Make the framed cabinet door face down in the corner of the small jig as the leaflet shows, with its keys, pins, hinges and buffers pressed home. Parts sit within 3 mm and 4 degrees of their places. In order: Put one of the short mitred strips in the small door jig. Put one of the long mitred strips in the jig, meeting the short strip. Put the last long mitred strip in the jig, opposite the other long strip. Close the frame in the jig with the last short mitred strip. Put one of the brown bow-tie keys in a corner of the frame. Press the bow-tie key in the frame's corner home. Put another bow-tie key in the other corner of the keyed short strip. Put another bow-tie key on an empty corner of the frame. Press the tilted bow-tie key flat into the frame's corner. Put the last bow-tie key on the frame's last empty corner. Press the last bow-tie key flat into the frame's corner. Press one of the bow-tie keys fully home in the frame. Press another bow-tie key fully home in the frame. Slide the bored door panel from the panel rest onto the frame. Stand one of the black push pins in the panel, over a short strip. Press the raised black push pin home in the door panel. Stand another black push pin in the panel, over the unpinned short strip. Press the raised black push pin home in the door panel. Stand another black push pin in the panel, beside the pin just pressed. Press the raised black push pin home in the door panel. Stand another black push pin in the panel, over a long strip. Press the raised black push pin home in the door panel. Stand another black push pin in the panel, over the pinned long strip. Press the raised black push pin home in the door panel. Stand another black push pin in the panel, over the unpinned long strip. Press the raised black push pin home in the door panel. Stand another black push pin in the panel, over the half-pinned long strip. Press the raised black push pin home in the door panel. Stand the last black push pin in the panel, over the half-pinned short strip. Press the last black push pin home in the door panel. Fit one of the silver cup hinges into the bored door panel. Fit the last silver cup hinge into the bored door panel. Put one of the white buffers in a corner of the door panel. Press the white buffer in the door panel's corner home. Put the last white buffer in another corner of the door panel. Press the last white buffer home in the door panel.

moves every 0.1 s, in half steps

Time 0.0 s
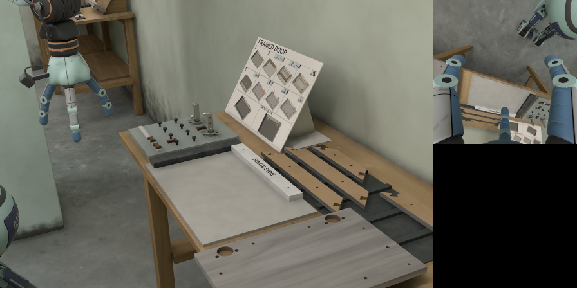C523 R419597517500600500477500597142t500418647i571541647m429541647e344511556

hold
B501499500
B503497501
B506493502
B509490503
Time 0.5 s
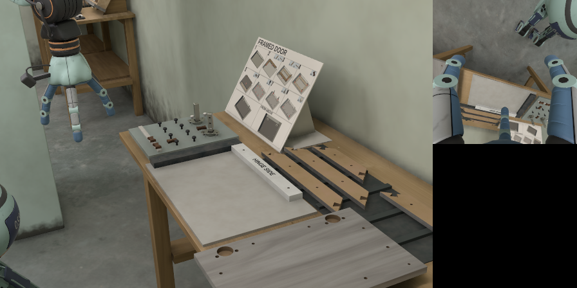C523 R420597517500600500477500597142t500418647i571541647m429541647e346511555

B512487504
B514483504
B517480505
B520478506
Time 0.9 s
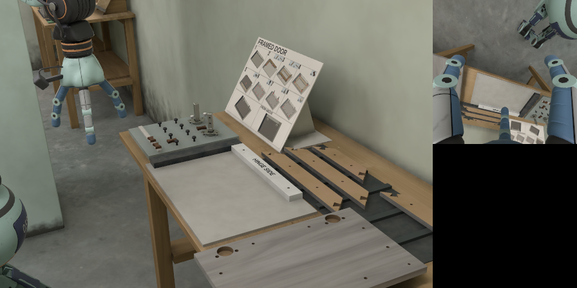C523 R428597512500600500475500597142t500418647i571541647m429541647e353511550

B522475507
B524472508
B526471508
B527469509
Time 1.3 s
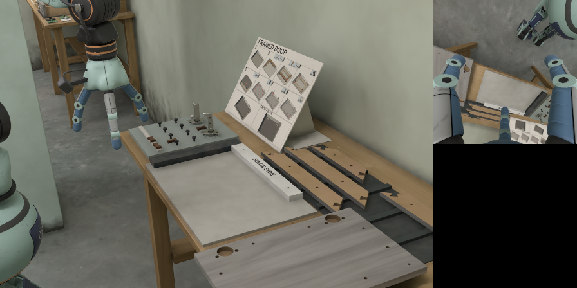C523 R442597505500600500473500596142t500418647i571541647m429541647e366511541

B529467509
B531465510
B533463510
B533462510
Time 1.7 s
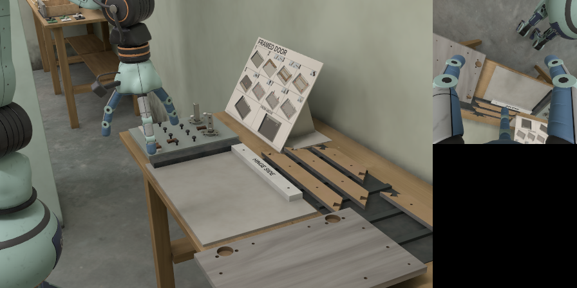C523 R460597497500600500470500595142t500418647i571541647m429541647e383511530

B533462510
B534462511
B535462511
B534462511
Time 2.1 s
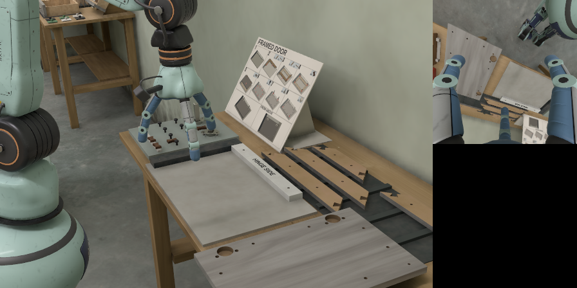C523 R480597488500600500467500594142t500418647i571541647m429541647e402511519

B534462511
B533463510
B532463510
B530465510
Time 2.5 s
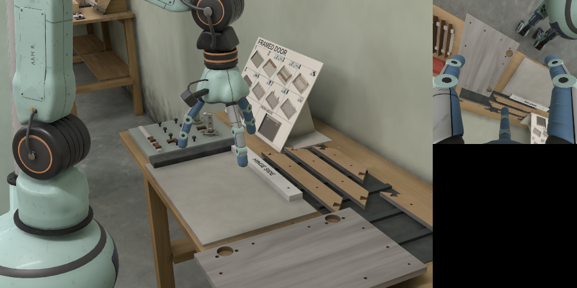C523 R501597480500600500464500593142t500418647i571541647m429541647e422511508

B530466509
B528469508
B526470508
B524473508
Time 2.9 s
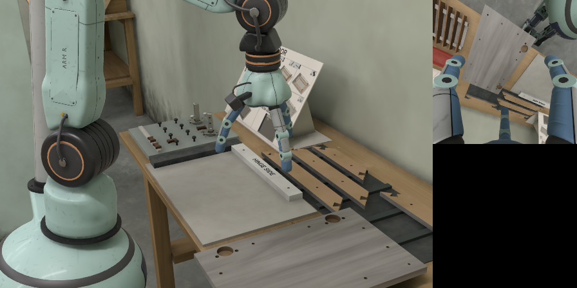C523 R516597474500600500462500592142t500418647i571541647m429541647e438511500

B522475507
B519478506
B517481505
B515484505
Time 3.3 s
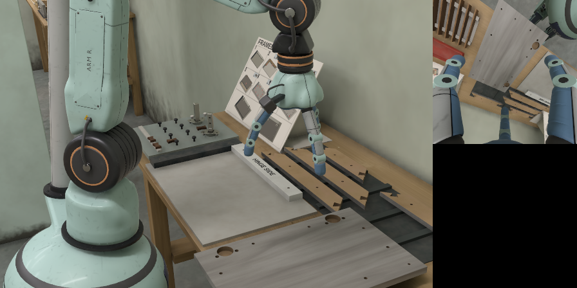C523 R530597469500600500460500592142t500418647i571541647m429541647e450511494

B512487504
B508490503
B505493502
B503496501
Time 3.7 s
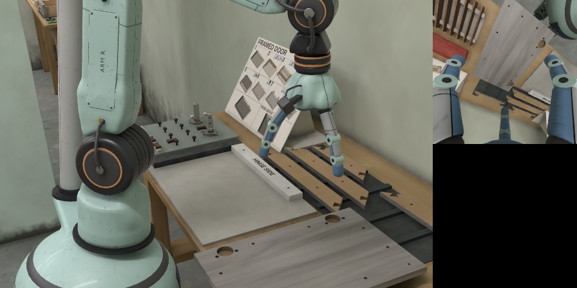C523 R536597468500600500459500591142t500418647i571541647m429541647e456511492

hold
hold
hold
hold
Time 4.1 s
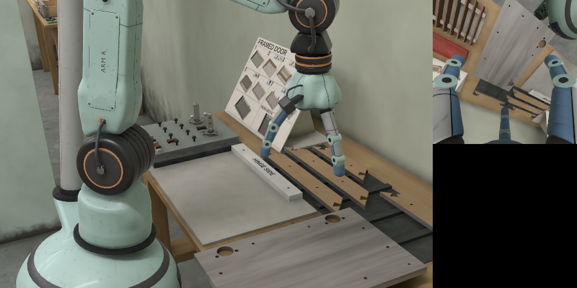C523 R536597468500600500459500591142t500418647i571541647m429541647e456511491

hold
hold
hold
R503504514500506500500t500507500i494497500m506497500
R510510531500512500500t500512500i490494500m510494500
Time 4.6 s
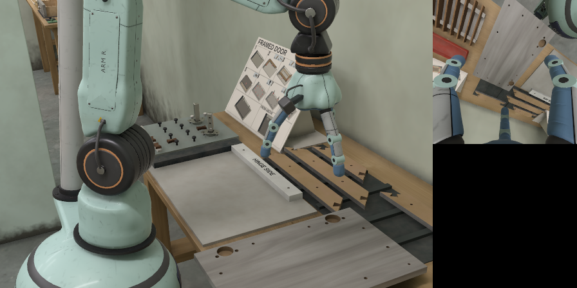C523 R537597469500600500461500592142t500420647i569540647m431540647e456511491

R514514548500516500500t500511500i490494500m510494500
R516518562500522500500t500509499i491495499m509495499
R517520568500524500500t500506500i491495500m509495500
R519520567502524500500t500505500i490495500m510495500
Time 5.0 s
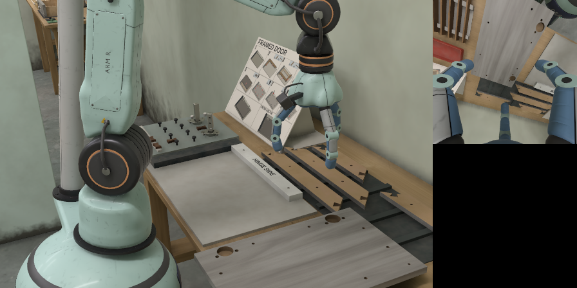C523 R540601481500600499475501597115t500434647i556532647m444532647e458511491

R521520567502524500500t500505500i490494500m510494500
R519520567502524500500t500507500i491495500m509495500
R517520568502524500500t500508500i496498500m504498500
R515520568502524500500t500508500i497498500m503498500
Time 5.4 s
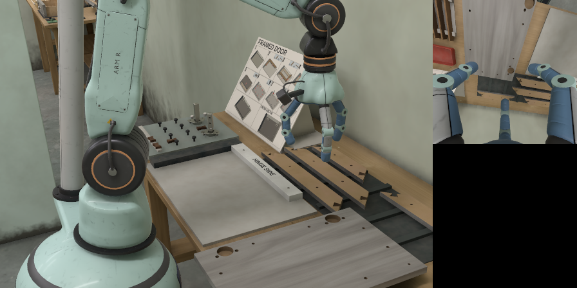C523 R544605496500600499493500600094t500441647i546527647m454527647e463512491

R516520570502524500500t500502500i499499500m501499500
R518522570502524500500t500503500i489494499m511494499
R518522570502526500500i499499500m501499500
R515520568502524500500t500504500
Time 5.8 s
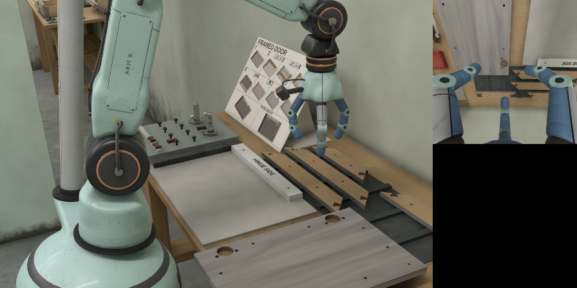C523 R548610511500600500512500599082t500446647i540523646m460523646e470514493

R516518562502522500500
R513516552502518500500
R510512539500514500500
R507508527500510500500
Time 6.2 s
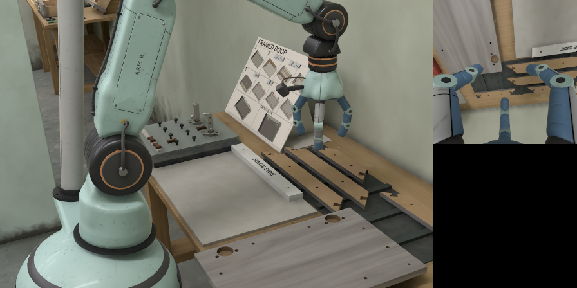C523 R550614523499600500526501597086t500449647i544525647m456525647e475516497

R505502513
hold
hold
R501502506502494500500
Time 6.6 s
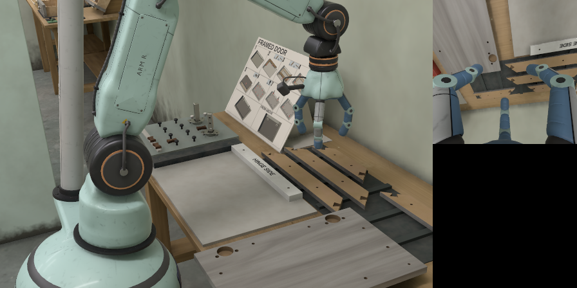C523 R551614525500600500528500596086t500449647i544525647m456525647e476516497

R506506515500486500500
R510508524500478500500
R514510531500472500500
R515510533500470500500
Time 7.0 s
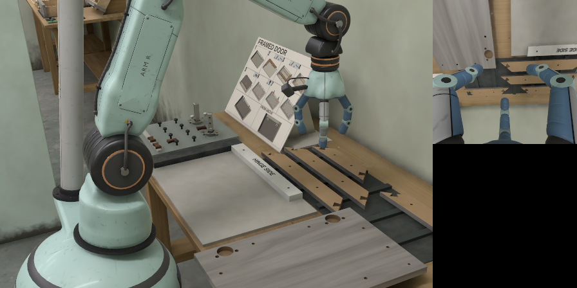C523 R553615529500600500513500599086t500449647i544525647m456525647e479518499

R513510534500468500500
R515508533502468500500
R513508534502470500500
R513510534502470500500
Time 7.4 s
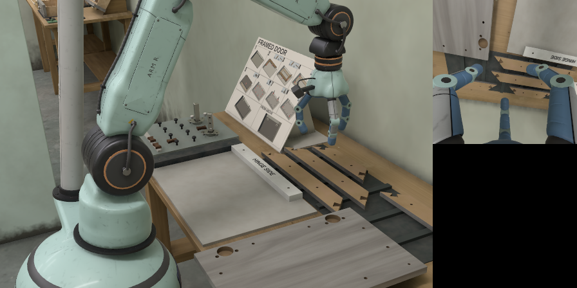C523 R556617536500600500492500600086t500449647i544525647m456525647e484520503

R512510532500470500500
R512510532500468500500
R513510534501468498500
R515510533502470500500
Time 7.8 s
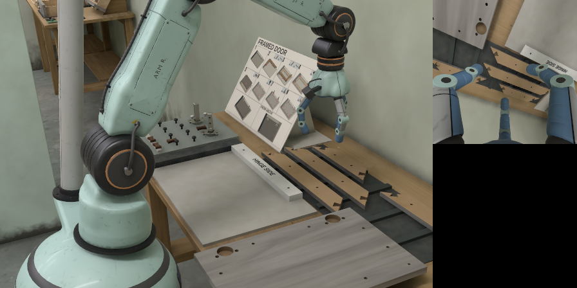C523 R559620544500600500466500594086t500449647i544525647m456525647e488523506

R514508531500470500500
R512508532500470500500
R511508534502470500500
R513508534502468500500
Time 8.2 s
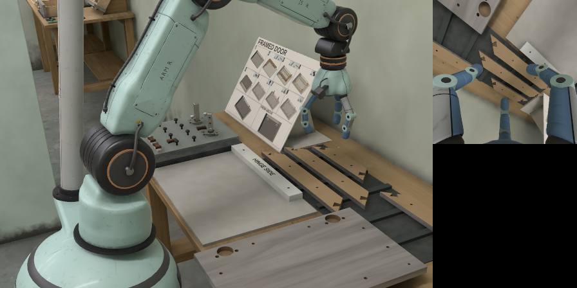C523 R561621552499600500445499583086t500449647i544525647m456525647e492527510

R512508532500470500500
R512510530500472500500
R511508526500476498500
R507506521500482498500
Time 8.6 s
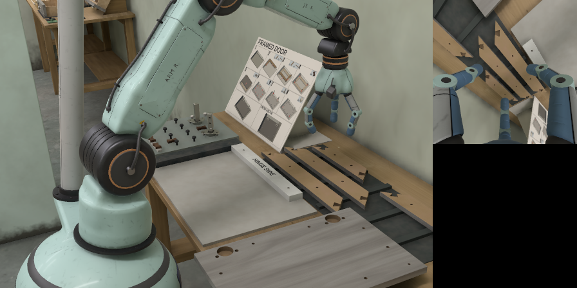C523 R564623558499600500428500570086t500449647i544525647m456525647e496530514

R505504513502488500500
R502504508
R500502502
hold
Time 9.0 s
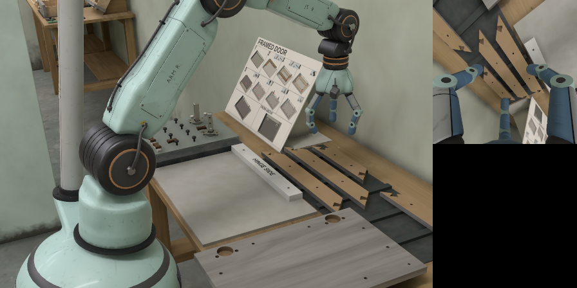C523 R565624560499600501425499566086t500449647i544525647m456525647e496531515

hold
hold
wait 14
R504504507500492500500
R510508514500486500500
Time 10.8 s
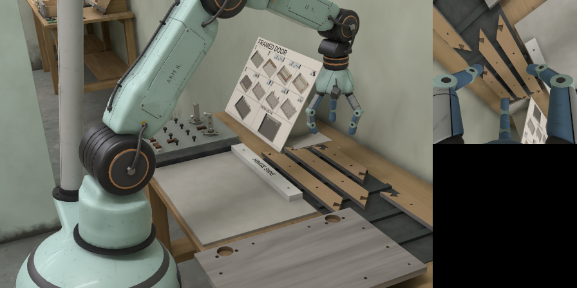C523 R565625561499600501422499563086t500449647i544525647m456525647e497532516

R514512523500478500500
R518514529500472500500
R518516531500470500500
R517516533500470498500
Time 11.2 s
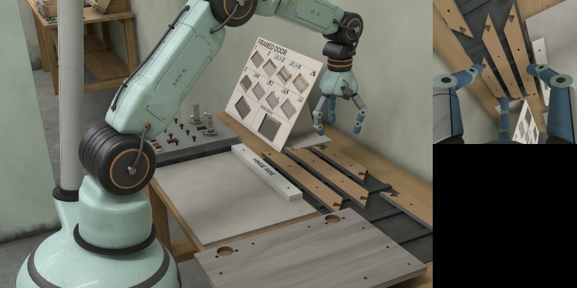C523 R569628567499600500411499546086t500449647i544525647m456525647e501537520

R517516533500470498500
R514516531500470500500
R512518532500470500500
R513516534502470500500
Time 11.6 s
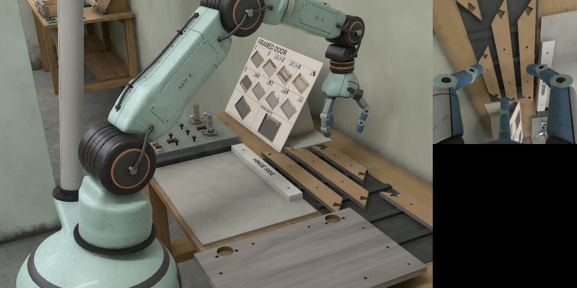C523 R572631573499600499404499527086t500449647i544525647m456525647e505543525

R512516532502470500500
R512518532500470500500
R512520532500470498500
R512522532501470498500
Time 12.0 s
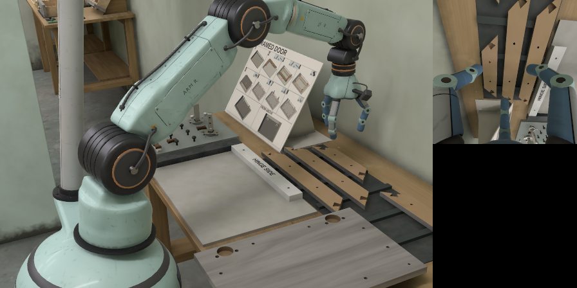C523 R575635582500600500400500501086t500449647i544525647m456525647e508550530

R510522532502470500500
R511522534500470500500
R509522535500470500500
R506520533500472500500
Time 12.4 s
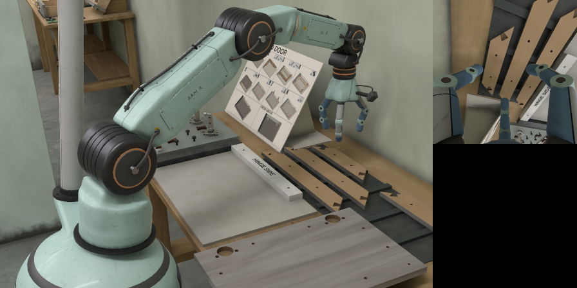C523 R577640589499600499402499478086t500449647i544525647m456525647e511558535

R505520530500474500500
R505518528502476500500
R503514522502482500500
R501508514500488500500
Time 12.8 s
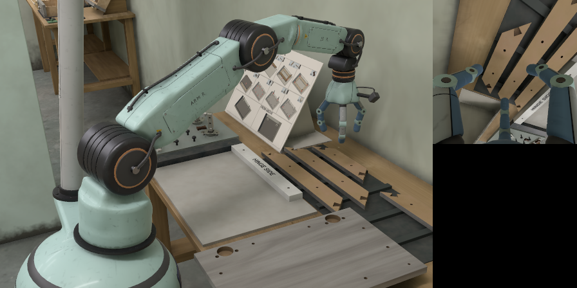C523 R577643594499600500407499463086t500449647i544525647m456525647e512566539

R500504506
hold
hold
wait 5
R500508502
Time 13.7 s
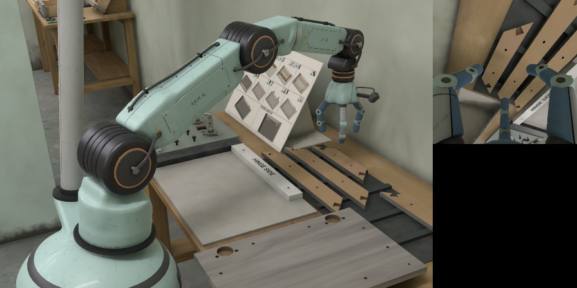C523 R577644595499600500408499462086t500449647i544525647m456525647e512567539

R501520504
R501530504500498500500
R503536503
R501540504
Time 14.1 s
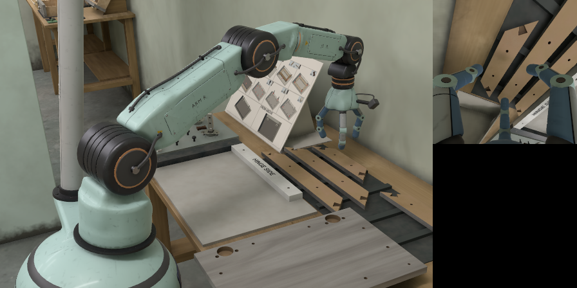C523 R578650595499600499408499461086t500449647i544525647m456525647e513570540

R501540504501498498500
R501538504
R501530504500498500500
R501524504
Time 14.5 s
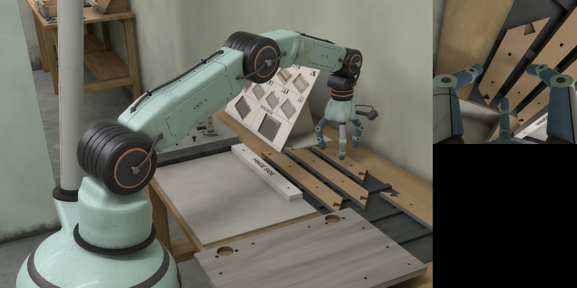C523 R578657596500600500408500460086t500449647i544525647m456525647e514574541

R500518502
R500508502
hold
hold
hold
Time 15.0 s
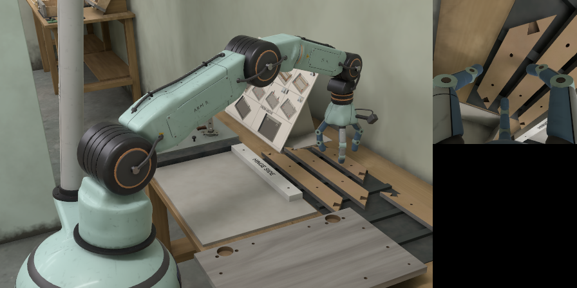C523 R578660597500600500409500460086t500449647i544525647m456525647e514575542

R500502500
R500506500
R500510500
R500510500
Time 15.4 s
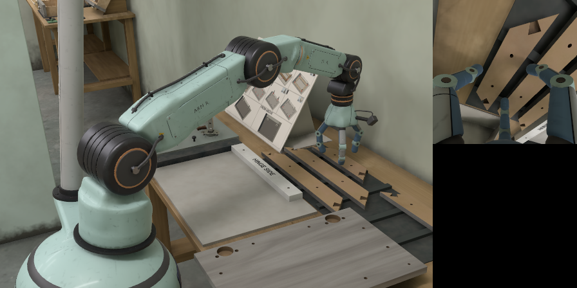C523 R578661597500600500409500460086t500449647i544525647m456525647e514576542

R500512500
R500512498
R500512498
R500512500
